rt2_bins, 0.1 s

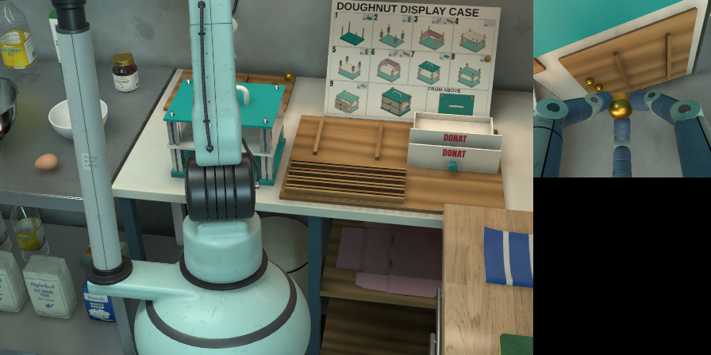R 557 126 213, 44 2 -90, 68 65 34, 19, tips 0 -20 145, 15 8 144, -14 8 144. Base. Camera -1022 -283 1088, 77 15 -61, 17 -99 -3

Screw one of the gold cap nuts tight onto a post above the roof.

0 123 133 129 124 132 138 247 128 128 128 128 128 128 128 128 128 128 128 128
